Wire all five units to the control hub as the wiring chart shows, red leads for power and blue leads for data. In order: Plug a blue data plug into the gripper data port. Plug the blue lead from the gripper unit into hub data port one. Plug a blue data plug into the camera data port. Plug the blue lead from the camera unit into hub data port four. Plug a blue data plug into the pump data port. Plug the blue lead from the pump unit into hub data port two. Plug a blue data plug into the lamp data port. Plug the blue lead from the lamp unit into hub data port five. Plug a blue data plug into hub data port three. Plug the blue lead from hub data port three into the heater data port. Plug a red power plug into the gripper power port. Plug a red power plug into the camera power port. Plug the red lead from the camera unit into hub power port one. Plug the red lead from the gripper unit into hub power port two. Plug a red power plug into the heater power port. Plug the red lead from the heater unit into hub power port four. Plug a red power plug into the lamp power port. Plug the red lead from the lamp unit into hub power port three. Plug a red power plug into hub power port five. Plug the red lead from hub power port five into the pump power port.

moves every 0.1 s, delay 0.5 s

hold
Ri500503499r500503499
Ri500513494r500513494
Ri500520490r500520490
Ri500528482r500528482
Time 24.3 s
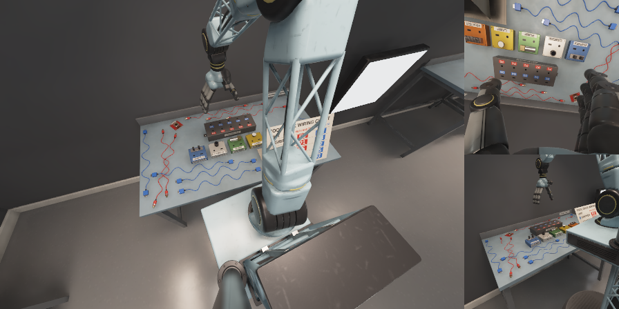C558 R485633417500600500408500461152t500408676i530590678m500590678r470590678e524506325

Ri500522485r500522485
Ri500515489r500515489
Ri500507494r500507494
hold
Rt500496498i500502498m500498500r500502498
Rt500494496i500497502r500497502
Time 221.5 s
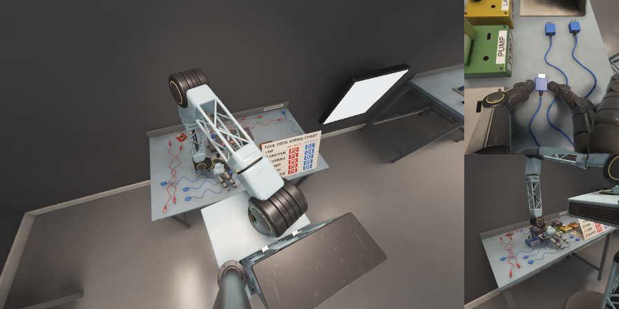C558 R495753374563577512519500402022t500476676i530625657m500521678r470624657e462586377

R501498501i500492505
R501493501501502500500i500493504r500492506
R501487501501504500500i500492504r500492505
R500481501501506499500t500506498m500490497r500492505
R499479503500508499500t500504499i500495502m500494498r500492505
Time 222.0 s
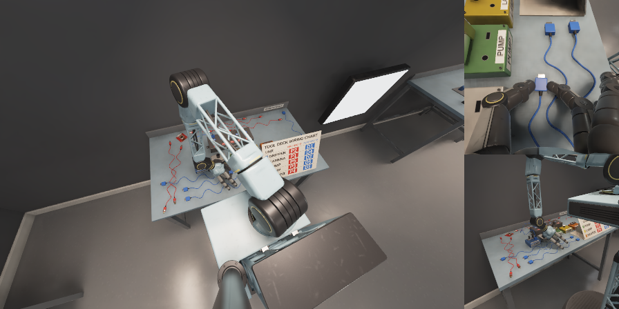C558 R495753374563577511519499402021t500476676i530613666m500520678r470619662e462585377

R498481506500510500500i500499500r500493504
R497486510500513500500i500502499m500493498
R495492513500515499500t500506498i500501499m500492497
R493496516500516499500i500499501m500490497r500496502
R493497517500516500500t500507497i500496502m500489496r500495502
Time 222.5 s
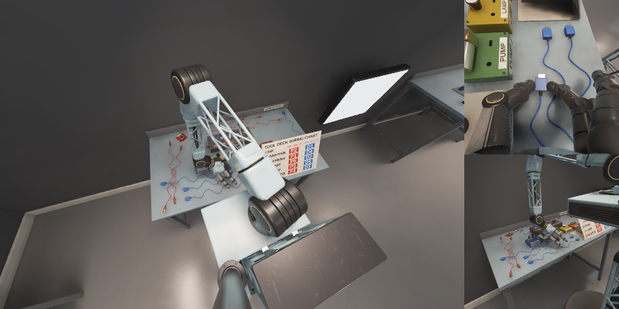C558 R495748374564577508513500401021t500476676i530600674m500520678r470608669e465581377

R494498517500516500500t500506498i500496502m500491497r500495502
R493500517500516500500t500507498m500490497r500496502
R493502517500516500500t500506498i500498501m500491497
R494503517500515500500t500504499i500501500m500494498r500501500
R496502515500512500500t500503499i500504498m500495498r500504498
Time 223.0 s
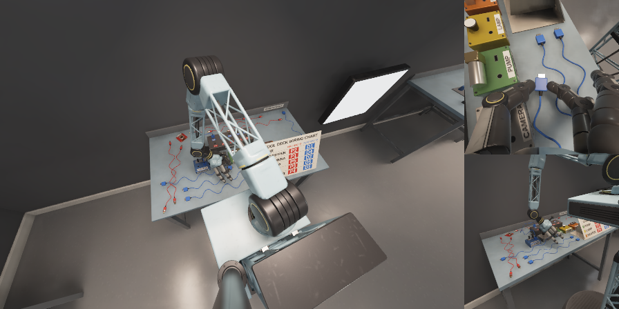C558 R493742379564576493490500401021t500476676i530600674m500520678r470601673e476576383

R496502511500509500500i500507496r500507496
R497501507500506500500i500508496r500508496
Ri500507497r500507496
hold
hold
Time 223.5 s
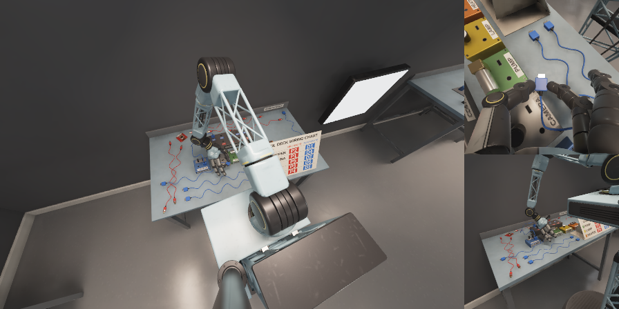C558 R489742388560576475461500408021t500476676i530596676m500520678r470596676e486581389

Ri500501499r500502499
R500500500
hold
hold
hold
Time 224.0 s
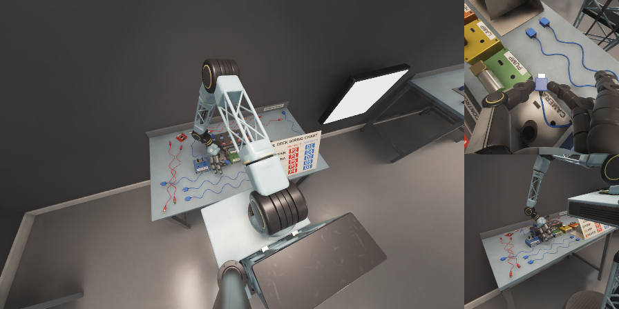C558 R488742391557576469453500412022t500476676i530606671m500521678r470605671e489583392

R500501501
R500502501
R501502501
R501502501
R500502501
R500502500
R500502499
R500502499
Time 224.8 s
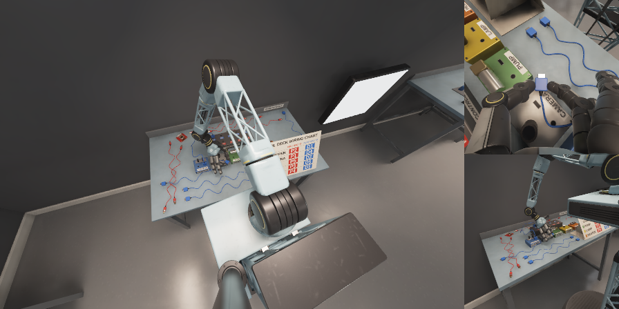C558 R488743392557576470453500412022t500476676i530607670m500521678r470607670e489584392

R500502500
R500502500
R500502500
hold
R500499500t500504499
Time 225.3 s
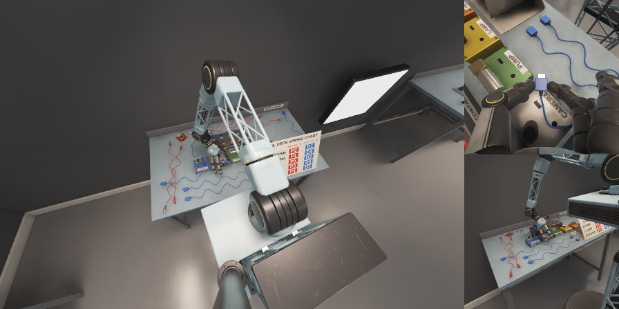C558 R488744392557576470453500412022t500476676i530607670m500521678r470607670e489585392

Ri500499500r500499501
Ri500499501
Rr500498501
hold
hold
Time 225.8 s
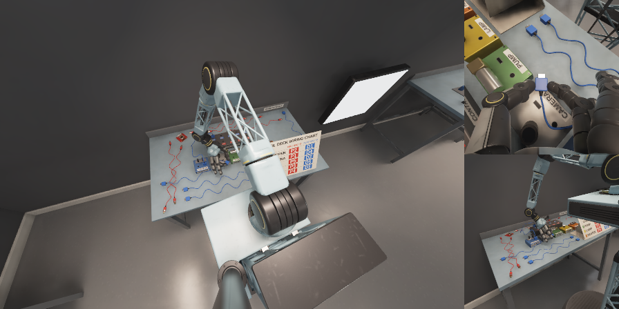C558 R488745392557576470453500412022t500476676i530607670m500521678r470607670e488585392

hold
Rt500503499i500501499r500501499
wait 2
Rt500502499m500497499
Rt500501500i500499501m500500501r500499501
Rt500499500m500501500
hold
Rt500498500m500501499
Rt500498500
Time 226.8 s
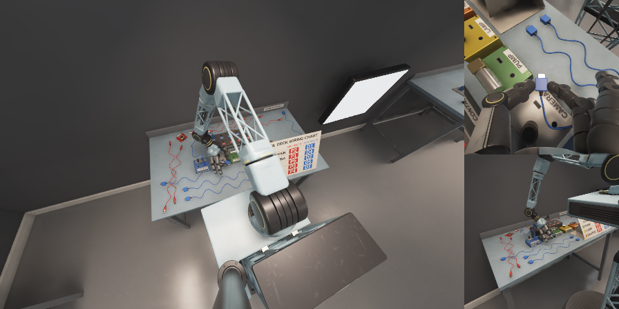C558 R488744392557576470453500412022t500476676i530607670m500521678r470606670e488585392

Rt500496500m500504500
Rm500503500
Rt500498500
Ri500508495m500501500r500508495
R500501500499501498500i500513491m500501500r500514491
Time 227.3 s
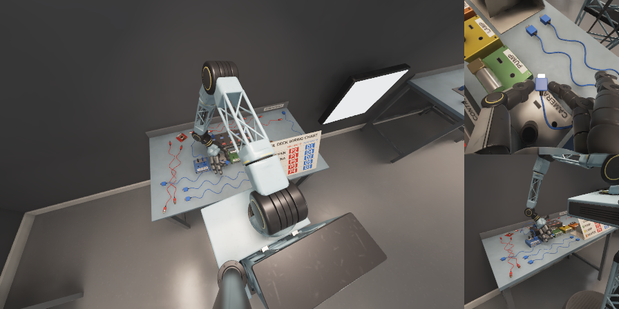C558 R488744392557576470453500412024t500475676i530606671m500522678r470605671e488585392

R500503501496501494500i500512491r500515489
R499504501495501491500i500508493r500511492
R499505502495502490500i500507494r500506495
R499505501495502490500r500504496
R500505501494501490500i500504497r500502498
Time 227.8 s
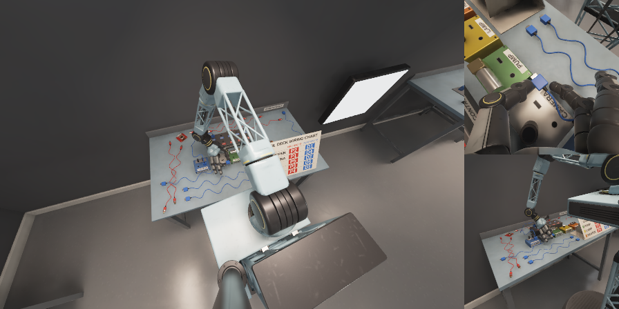C558 R488744392557576470453500412031t500471676i530608670m500526678r470606670e488585392

R500504500495501492500i500502498r500502498
hold
R501500500500500498500
Ri500503497
hold
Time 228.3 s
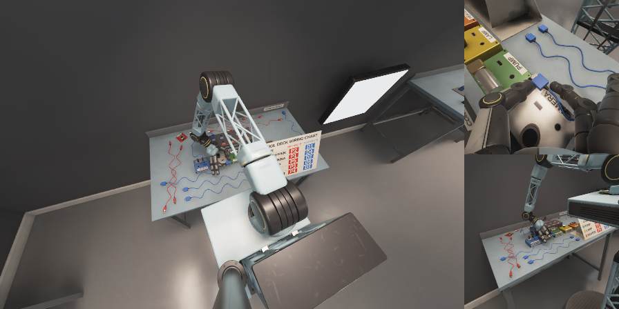C558 R488746392565566463451500413032t500471676i530622660m500526678r470623659e484596393

hold
hold
Ri500504496
hold
R500500499500496500500t500498500m500502500
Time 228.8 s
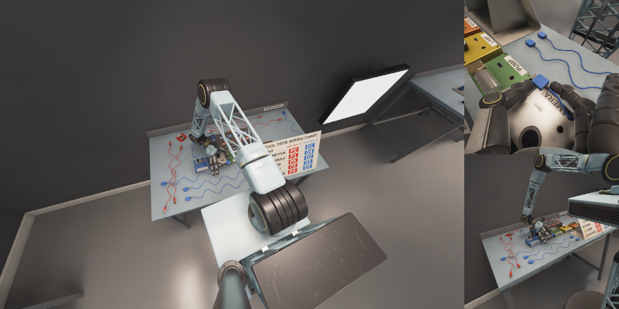C558 R488747392571557459450500414032t500471676i530621660m500526678r470624657e481603393

R500500497500489500500
R500500495501485500500
R500499494502483500500
R501499495502482500500
R503500496502482499500
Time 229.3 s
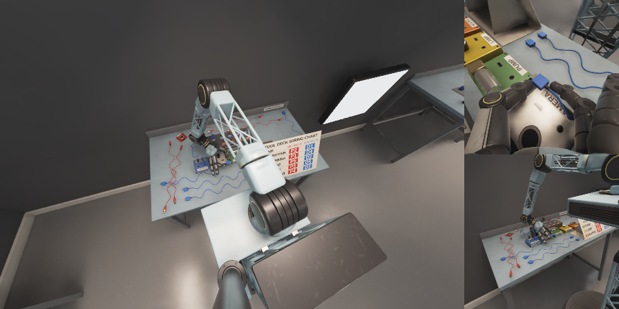C558 R488747392571557459450500414032t500471676i530622659m500526678r470624657e481603393

R503500496502482499500
R502499497502483500500
R502499498501486500500
R502500499501490500500
R501501500501494500500
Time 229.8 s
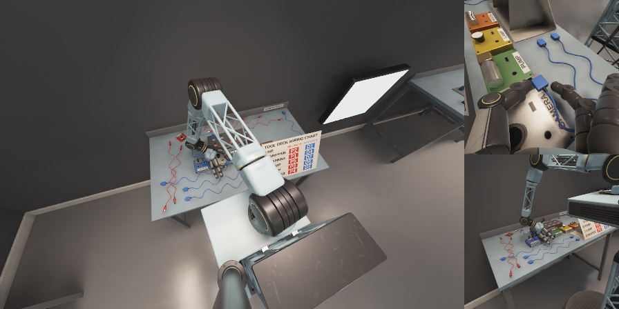C558 R488747391579558479474502404036t500469676i530622660m500528678r470624657e471599387

R500500499500497500500
hold
Rt500501499
hold
hold
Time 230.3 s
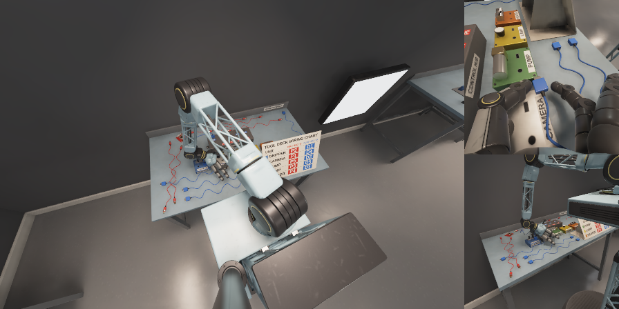C558 R490747390582557501499504400036t500469676i530622660m500528678r470624657e462595380

Rt500504500i500503497m500496500
Rm500495500
Rt500504500m500495500
R500500500t500505500m500495500
Rt500505500m500495500
Rt500505500m500495500
Rt500501500m500499500
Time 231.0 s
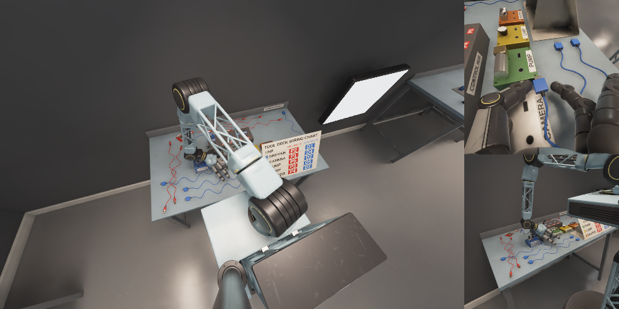C558 R490747390582557505503504400034t500470676i530622660m500527678r470624657e461595379

Rt500509497i500502498m500487495r500497503
Rt500517493i500498501m500475488r500493506
Rt500524490i500494504m500467483
Ri500493505m500470485r500492506
Rt500524490i500495503m500470486r500492506
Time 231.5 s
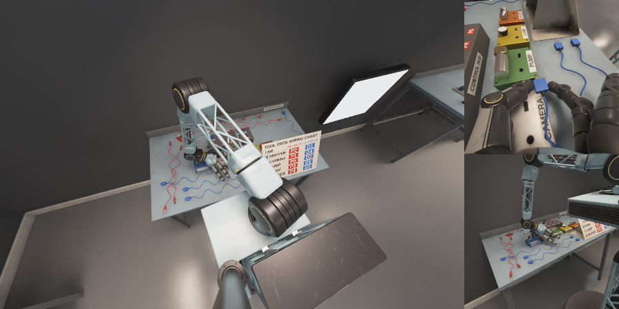C558 R490747390582557505503505400025t500473676i530621660m500521679r470624657e461595379

Ri500498501r500492506
Ri500501499r500492505
Ri500503498r500492505
R500499500500501501500r500492505
R500496500502503503500r500492505
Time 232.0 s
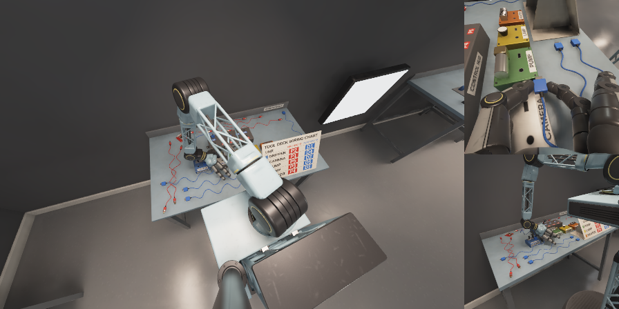C558 R490747390582557505503505400020t500474676i530609669m500518676r470616664e461595379

R500493501503505506500r500493504
R501489501504506508500t500521492i500503498m500473489
R501488501505508510500t500518494m500478492r500497501
R500487502506509511500t500512496i500502499m500485495r500497501
R500489502506510511500m500485495r500497501
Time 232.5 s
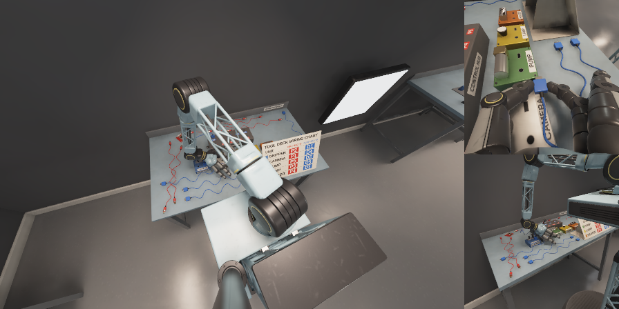C558 R490747390581558504501505400020t500475676i530604673m500518676r470604672e461595380

R500491501506510512500t500514495i500503498m500481493r500497501
R499493501506509512500t500512496m500482494r500497501
R498495502506509512500t500514495m500481492
R498496502506510511500t500516494m500477491
R498497502505510512500t500518493i500499500m500474489
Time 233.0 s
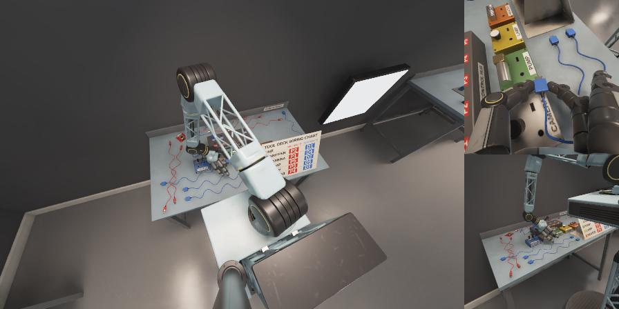C558 R490742391572569501489513402021t500475675i530605673m500519677r470598675e468582380

R498497502506509512500t500520492m500471487r500501500e519482501
R499497502506509512500t500522491i500498501m500468485
R498497501506509512500i500495503
R498497501506509512500i500494503
R498497501506509512500i500496502m500469485
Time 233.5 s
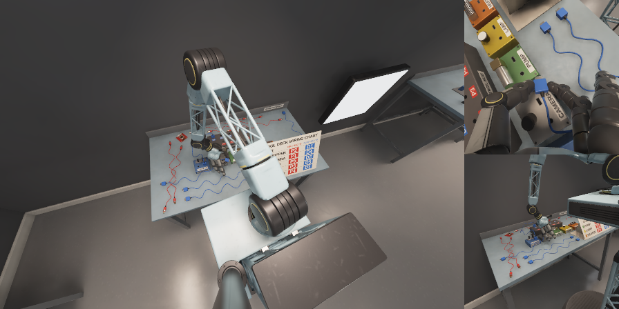C558 R489739391556583498468520407021t500475675i530607671m500519677r470594676e477570380

R498498502506510512500
R498498502506510511500i500497501
R498498502506509511500
R498498501506508511500
R499498499505508510500i500496501
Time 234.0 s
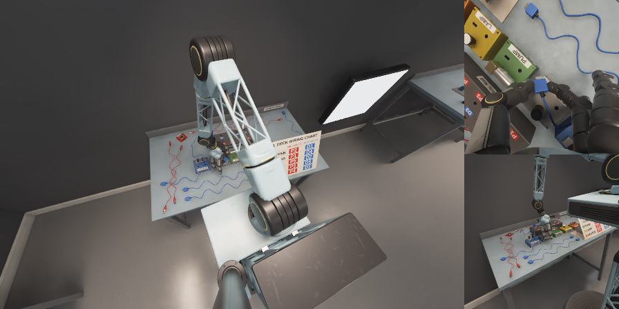C558 R487738392535594501446521418020t500475675i530601674m500519677r470595676e485561379

R498498500505508510500
R498498501506508510500e452505467
R497498501507508511500
R498499502507509511500m500468484
R500500501507509511500
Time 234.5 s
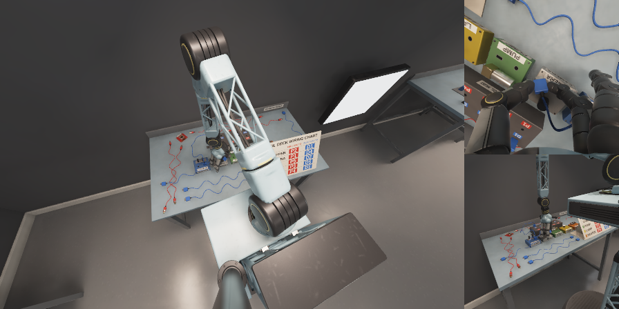C558 R485737393518598507431517430020t500475675i530597675m500519677r470595676e481555372

R500501502507509511500
R499502501507509511500
R500503500506510511500e485519499
R501504500507509512500
R500504499507509512500
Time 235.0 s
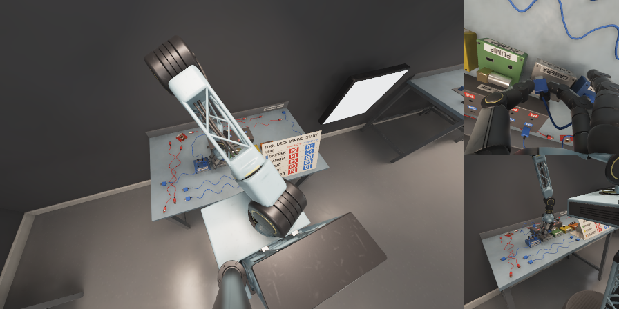C558 R484736394498599517417508445020t500475675i530594676m500519677r470595676e461557359

R500503500507509511500
R500503500506509511500
R500503500506508510500
R500503500505506508500
R500502499503504506500
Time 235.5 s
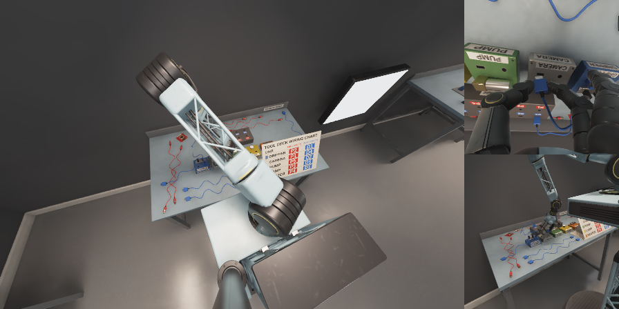C558 R483738395482594530408495461020t500475675i530594676m500518677r470595676e451566357

R500501500t500520492m500471486r500499500
R501500500501501501500t500515495i500498501m500479492r500497501
R500500500t500510497m500486495
Ri500499501r500499500
Ri500501500r500501500
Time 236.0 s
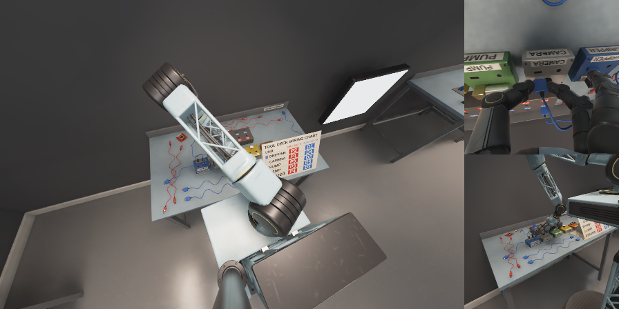C558 R483739395472586543405482473020t500475675i530594676m500518677r470595676e450575361

Rr500502499
hold
hold
hold
hold
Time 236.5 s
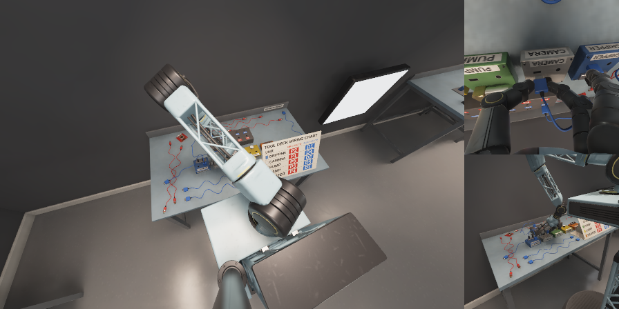C558 R483739395471585544405481475021t500475676i530593677m500519677r470592677e450577362

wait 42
R500501500
R501502500
R501503501499499501500
R501503501
R501503501
R500503500
R500503500
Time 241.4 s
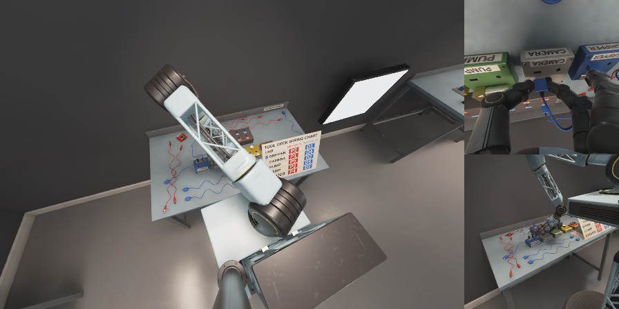C558 R482739395471585544405481474021t500475676i530594677m500519677r470594676e450577362

R500503500
R500502500
R500502500
hold
R501502500
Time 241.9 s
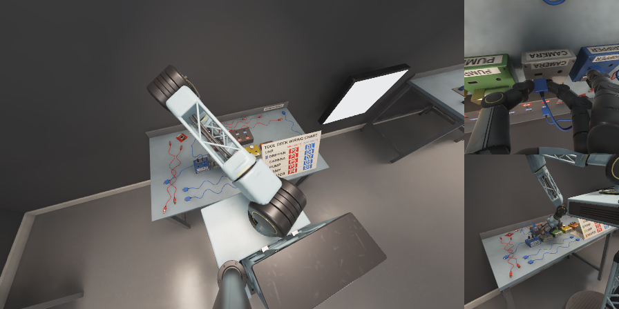C558 R483740395470585543406480474021t500475676i530594677m500519677r470594676e451579364

hold
R500501499
R500501499
R500502500
R500502500
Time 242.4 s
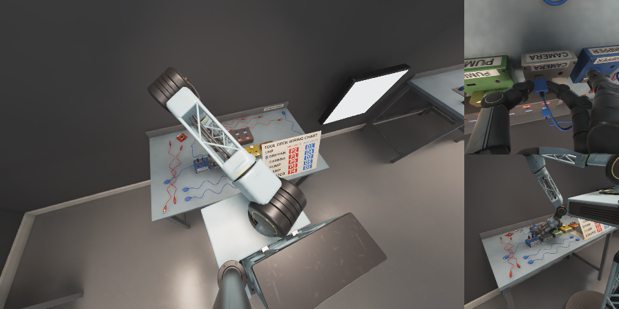C558 R483742396470585543406480474021t500475676i530594677m500519677r470594676e451580365

R500502500t500511496i500501500m500484494
R500502500t500514495m500480492
R500503500t500516494m500477490
R500500500t500518493m500473488
hold
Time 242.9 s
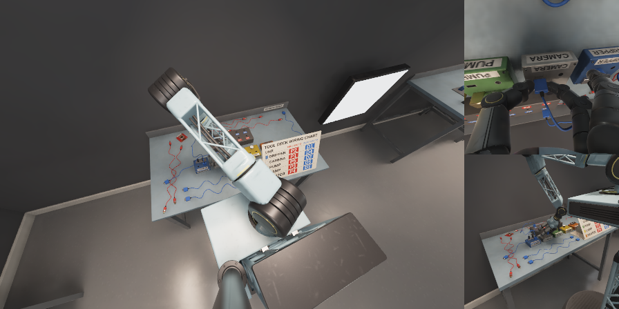C558 R483743395470585543406480474021t500475676i530594677m500519677r470594676e450581365

hold
R500499500
hold
hold
Rt500514495i500497501m500480492r500497501
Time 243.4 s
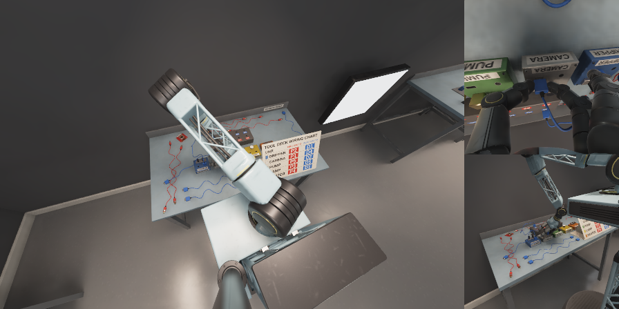C558 R483743395470585543406480474020t500475675i530595677m500519677r470594676e450581365

R500500500t500511497m500484494r500498501
R500501500i500498500
R500502500t500510497m500485495r500501500
R500503500t500511496i500502499m500484494
R500503500t500514495m500480492r500502499
R500504500t500516494m500477490
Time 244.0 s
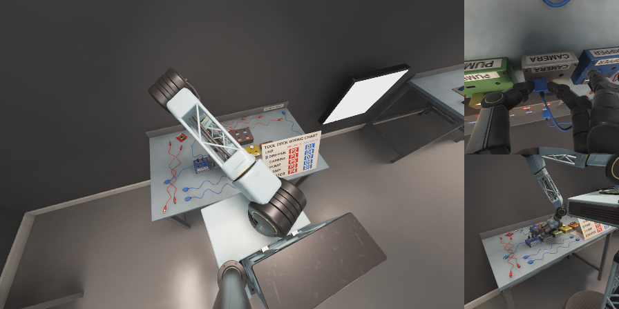C558 R483743395470585543406480474020t500475675i530594677m500519677r470594677e450581365

Rt500518493m500473488
R499505500t500520492m500470486
Rt500522491m500467484
R499506500
hold
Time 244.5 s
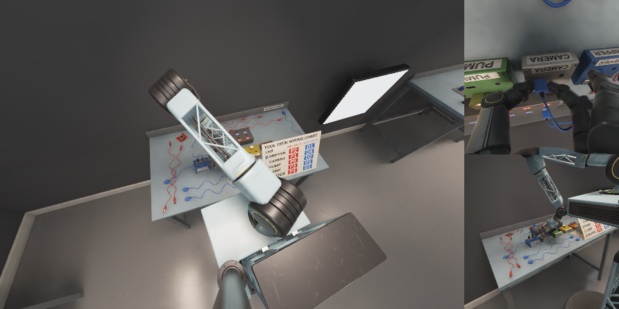C558 R483743396470585543406480474020t500475675i530594676m500519677r470594677e450582365

R499507500t500521492
R499508500
R500500500500500500500
R500500500499500500500
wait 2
R500501500
hold
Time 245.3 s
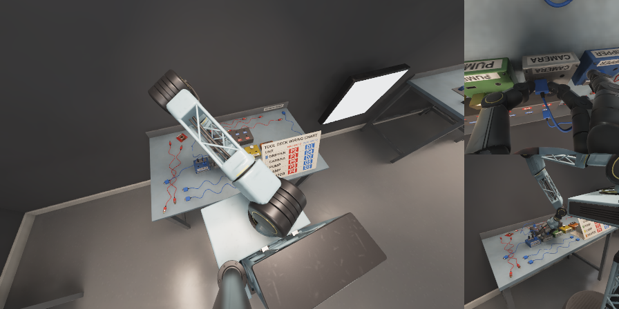C558 R483744396470585544405481474019t500477674i530594676m500519677r470594676e449583365

hold
R500500500499500501500t500517494i500506497m500474488r500506497
Rt500507498i500516491m500490496r500516491
Rt500498500i500526484m500504500r500523487
Rt500496501i500520487m500507501r500522486
R499499499501500498500t500495501i500513491m500507501r500517488
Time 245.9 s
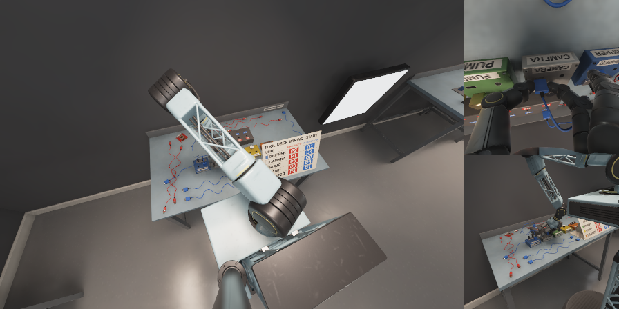C558 R483743396471585543405481474020t500476675i530594676m500519677r470594676e450582365

R499498499502500495500t500495501i500508494m500505500r500508493
R499498499502500493500m500502500
R499497500502500493500t500499500i500504497m500499500
Ri500501499m500499500
R500499500501501498500t500501500
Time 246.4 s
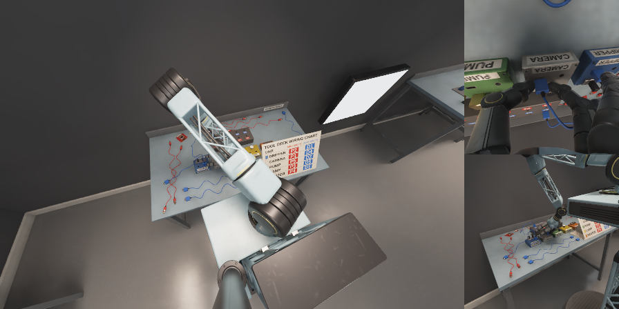C558 R483743396470585542406480474025t500475675i530616664m500523678r470617664e451581366

hold
hold
hold
hold
hold
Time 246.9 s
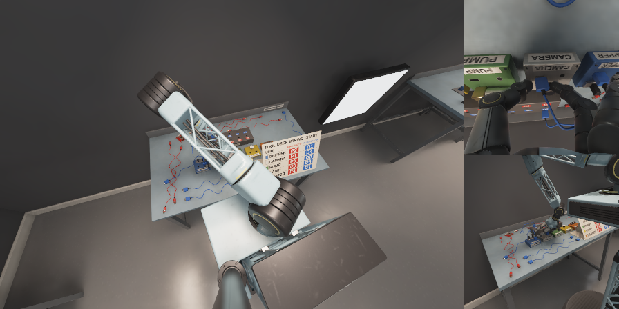C558 R483742396478587545404489473032t500471676i530625657m500527678r470624657e445580358

Rt500503500m500497500
Rt500505500m500495500
R500500501t500505500m500495500
Rt500505500m500495500
Rt500502500m500500499
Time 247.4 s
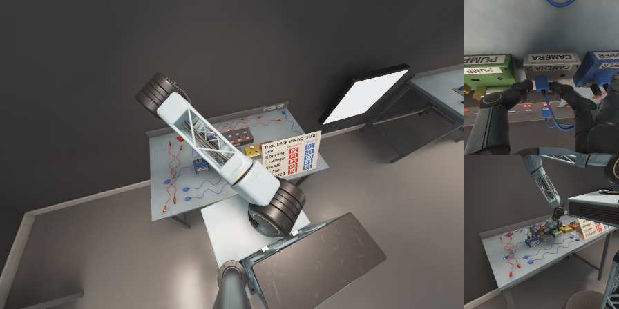C558 R483742395479586546404490474032t500472676i530625657m500527678r470624657e444580357

Rt500508498i500498502m500487496r500498502
Rt500517494i500493506m500473489r500494505
Rt500525489m500461481r500493506
Ri500492506r500493506
Rt500525489i500492506r500492506
Ri500492506r500492506
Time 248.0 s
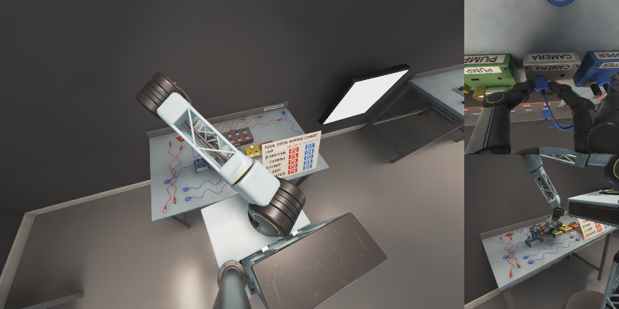C558 R483742396479586546404490474024t500476676i530625657m500523679r470624657e444580357

Ri500492505r500492506
Ri500492505r500492505
Ri500492505r500494504
Ri500492505r500498501
Ri500492504r500497502
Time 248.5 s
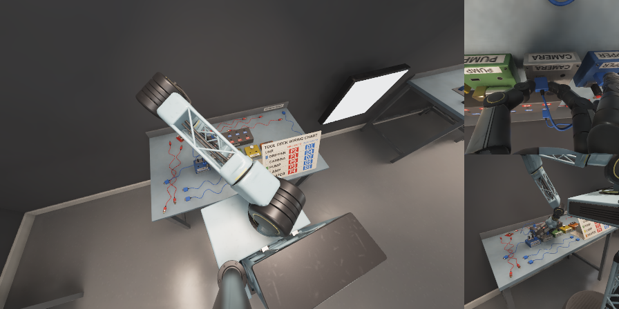C558 R483742396479586546404490474020t500477676i530616664m500520677r470618663e444580357

hold
hold
Ri500496501r500499500
hold
R500501499
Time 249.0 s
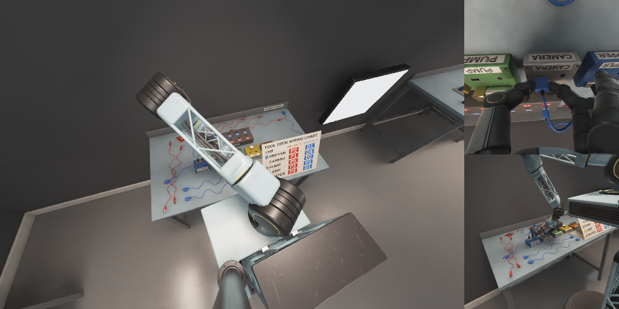C558 R483742396479586546404490474020t500477676i530603672m500520677r470606671e444580357

R500502500r500497502
R500502500r500495502
R500503500
hold
R500504500r500496502
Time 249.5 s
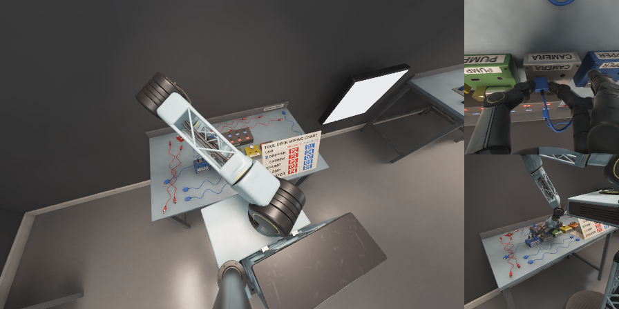C558 R483742396479586546404490474020t500477676i530595676m500520677r470603673e444580357

R500505500
R500505500
R500505500
R500505500
R500505500
